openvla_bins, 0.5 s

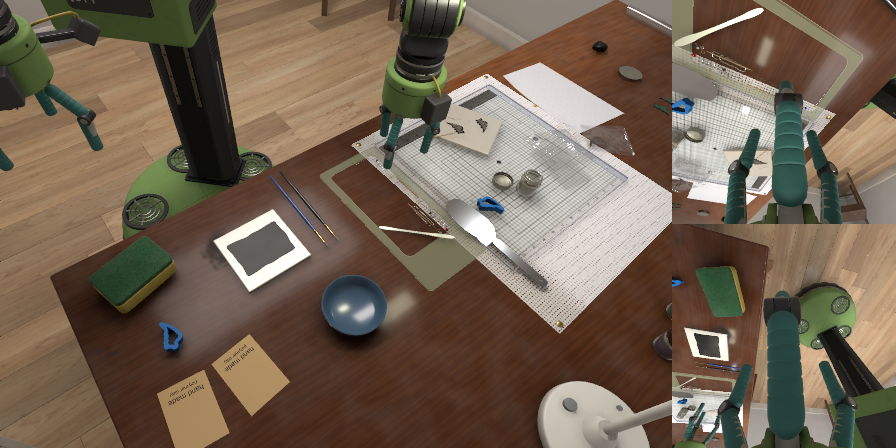R -355 -103 542, -5 59 81, -99 -14 4, 102. L 103 -126 701, -5 58 81, -100 -2 -5, 71. Camera 559, 5 -59 -81

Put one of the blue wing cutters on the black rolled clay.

128 128 128 128 128 128 255 195 160 118 128 117 112 131
